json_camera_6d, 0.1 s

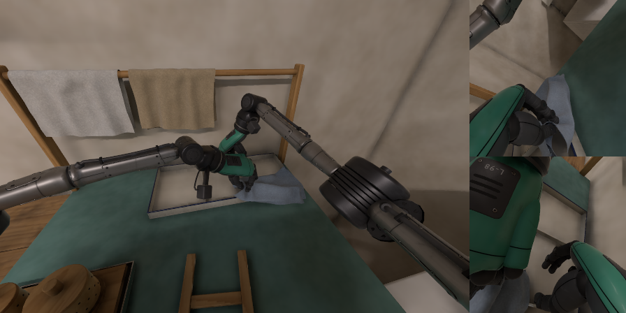R 1 36 588, 23 81 53, -97 20 11, 40, tips 15 19 125, 24 74 125, 7 75 126, -10 41 66, -21 39 59. L 33 92 512, 16 63 76, -96 27 -1, 0, tips 14 -40 125, 25 -49 125, 6 -53 126, -10 -42 56, -22 -42 51. Base. Head -6 26. Camera 424, 1 -84 -55
{"right": {"position": [0.001, 0.036, 0.588], "rotation": [0.021, 0.545, -0.838, -0.973, 0.204, 0.108], "gripper": 0.040, "thumb": [0.015, 0.019, 0.125], "index": [0.024, 0.074, 0.125], "middle": [0.007, 0.075, 0.126], "ring": [-0.010, 0.041, 0.066], "little": [-0.021, 0.039, 0.059]}, "left": {"position": [0.033, 0.092, 0.512], "rotation": [0.209, 0.727, -0.654, -0.964, 0.265, -0.013], "gripper": 0.000, "thumb": [0.014, -0.040, 0.125], "index": [0.025, -0.049, 0.125], "middle": [0.006, -0.053, 0.126], "ring": [-0.010, -0.042, 0.056], "little": [-0.022, -0.042, 0.051]}, "base": [0.000, 0.000, 0.000], "head": [-0.098, 0.449]}

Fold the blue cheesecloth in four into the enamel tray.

{"right": {"position": [0.001, 0.036, 0.589], "rotation": [0.021, 0.545, -0.838, -0.973, 0.204, 0.108], "gripper": 0.035, "thumb": [0.015, 0.023, 0.125], "index": [0.024, 0.072, 0.125], "middle": [0.007, 0.073, 0.126], "ring": [-0.010, 0.041, 0.066], "little": [-0.022, 0.040, 0.059]}, "left": {"position": [0.033, 0.092, 0.512], "rotation": [0.209, 0.727, -0.654, -0.964, 0.265, -0.013], "gripper": 0.001, "thumb": [0.017, -0.058, 0.118], "index": [0.022, -0.041, 0.122], "middle": [0.006, -0.045, 0.121], "ring": [-0.010, -0.043, 0.056], "little": [-0.021, -0.041, 0.051]}, "base": [0.000, 0.000, 0.000], "head": [-0.098, 0.450]}
